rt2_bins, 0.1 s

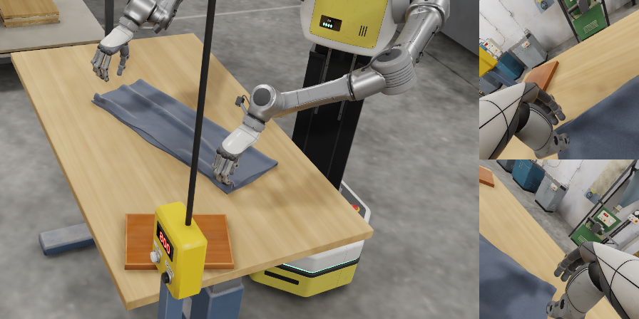R 425 -653 97, 8 -3 -100, 92 -39 9, 44, tips 14 21 134, 25 81 135, 6 81 135, -11 82 131. L 671 -181 43, 1 0 -100, -92 40 0, 24, tips 16 -33 133, 24 -73 135, 7 -74 135, -11 -74 131. Camera 2057 150 1143, -79 -17 -59, -30 95 13

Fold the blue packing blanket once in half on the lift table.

0 128 128 128 128 128 128 145 128 128 128 128 128 128 128 128 128 128 128 128 128 128 123 128 128 128 183 128 128 128 128 128 128 128 128 128 128 128 128
